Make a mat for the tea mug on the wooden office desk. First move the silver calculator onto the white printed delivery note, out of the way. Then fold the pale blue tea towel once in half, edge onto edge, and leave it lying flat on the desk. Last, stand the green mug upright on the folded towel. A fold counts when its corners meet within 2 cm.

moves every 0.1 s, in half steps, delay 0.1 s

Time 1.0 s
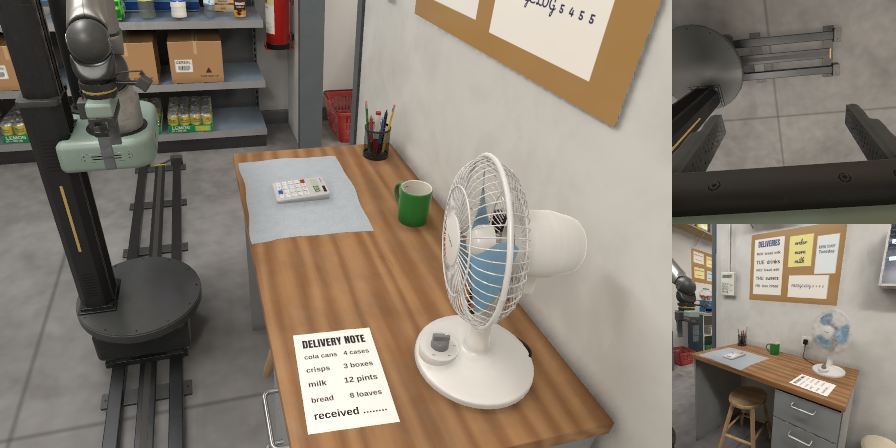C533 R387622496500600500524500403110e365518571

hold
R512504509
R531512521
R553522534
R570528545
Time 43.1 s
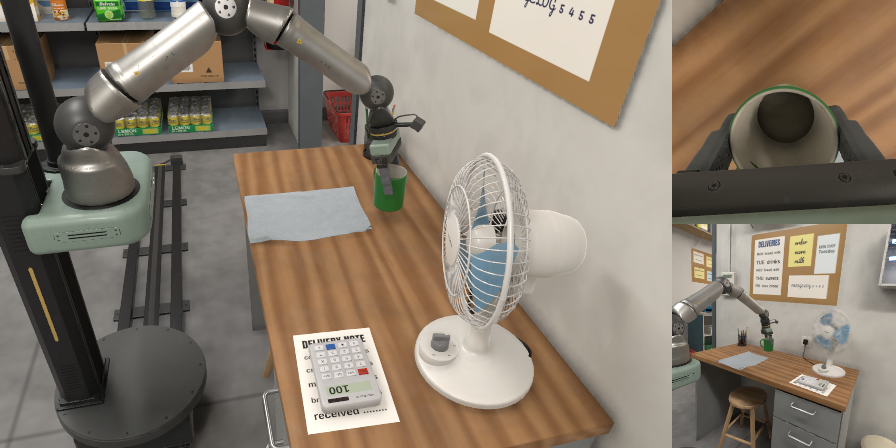C533 R538652526525596491464501407079e444553532

R395500504501534502500
R397502503500534500500
R396500506500532500500
R398500505501532502500
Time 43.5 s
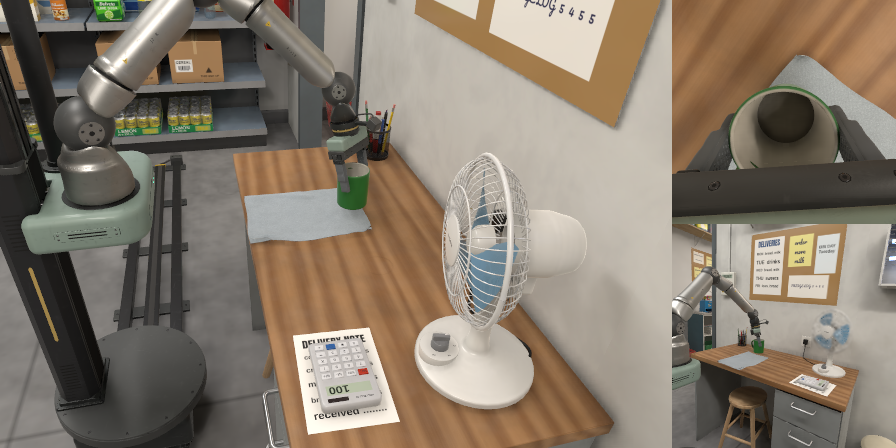C533 R515652526522596485442500419079e430542540

R403500503501530502500
R412500504498528501500
R434500505498520501500
R458500502501512502500
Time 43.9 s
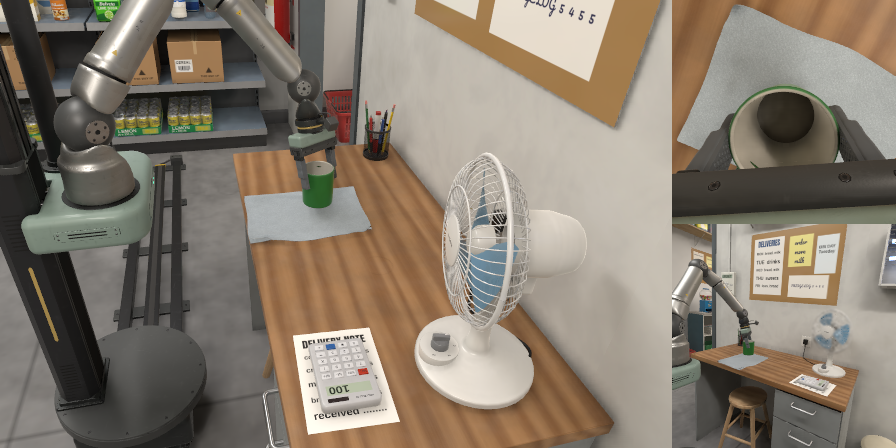C533 R493652527518597481425500434079e416535545

R481498501501508502500
R494498502
hold
hold
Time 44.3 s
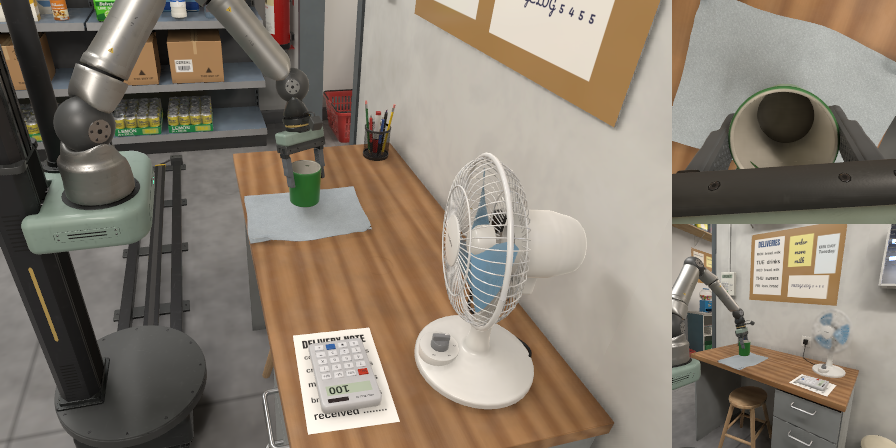C533 R488652528515597479421500439079e413534546

R500512500
R500528500
R500532500
R500528500
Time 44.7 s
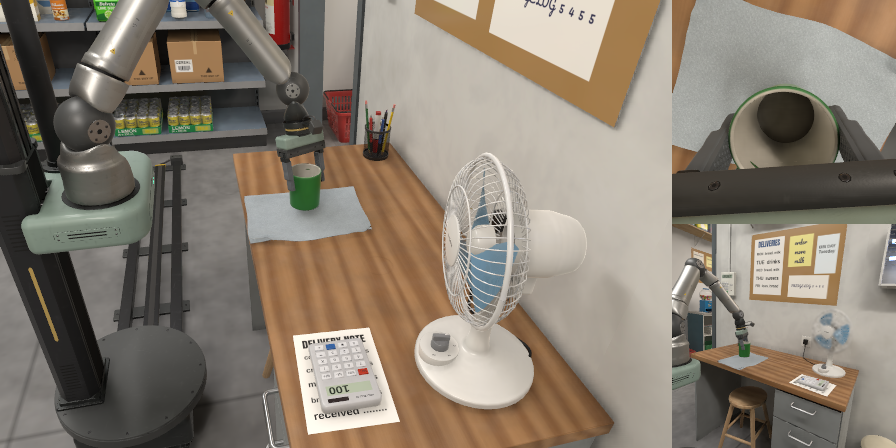C533 R488655528515597479421500439079e415535547

R500522500
R500516500
hold
R500500500
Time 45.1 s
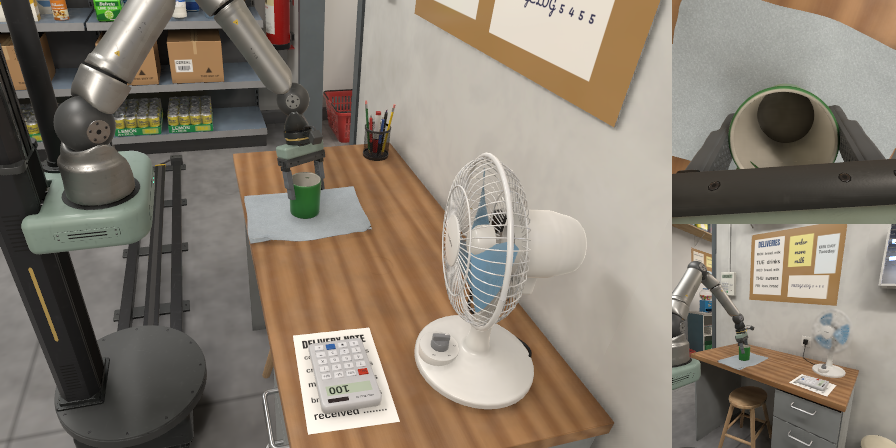C533 R488661528515597479421500439079e418538548

hold
hold
R500500500500500500531
hold
hold
